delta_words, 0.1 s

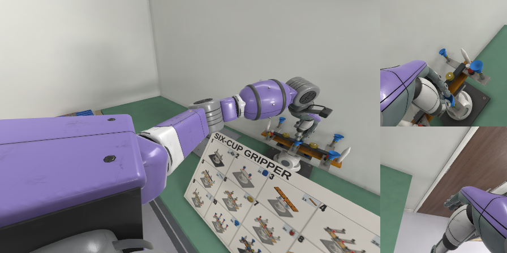R 461 42 -347, 0 100 0, 96 0 29, 96, tips 15 -12 123, 21 106 124, 4 106 125, -13 107 122. L 438 300 406, 3 100 1, -93 3 -37, 3, tips 15 -37 124, 23 -55 124, 6 -55 124, -10 -40 62. Base. Head 63 32. Camera 517, 0 52 85, 100 0 0

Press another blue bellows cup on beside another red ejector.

R right 1 away 1t500500500 L right 1 down 9 tipleft 1 close 3t501493498i500501500m500500500r500500498 B500500500 E499500
